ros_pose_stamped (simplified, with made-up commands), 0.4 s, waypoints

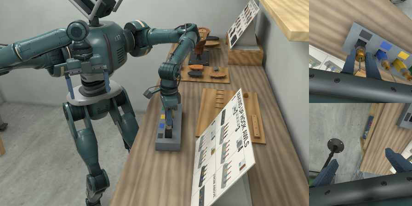R 428 -217 1115, 14 0 -99, 26 97 4, 110. L 515 55 941, 0 0 -100, -90 44 0, 22. Base. Camera 1298 -543 1565, -72 49 -48, 57 82 -2
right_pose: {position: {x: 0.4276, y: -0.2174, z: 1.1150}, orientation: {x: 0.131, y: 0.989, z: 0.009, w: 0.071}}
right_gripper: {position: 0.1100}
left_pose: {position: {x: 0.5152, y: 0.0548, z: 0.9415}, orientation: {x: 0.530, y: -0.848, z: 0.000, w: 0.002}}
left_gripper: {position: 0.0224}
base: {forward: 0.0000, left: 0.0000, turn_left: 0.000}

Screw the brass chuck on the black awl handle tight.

right_pose: {position: {x: 0.4277, y: -0.2172, z: 1.1149}, orientation: {x: 0.131, y: 0.989, z: 0.009, w: 0.071}}
left_pose: {position: {x: 0.5163, y: 0.0554, z: 0.9415}, orientation: {x: 0.104, y: -0.995, z: 0.002, w: 0.000}}
left_gripper: {position: 0.0121}
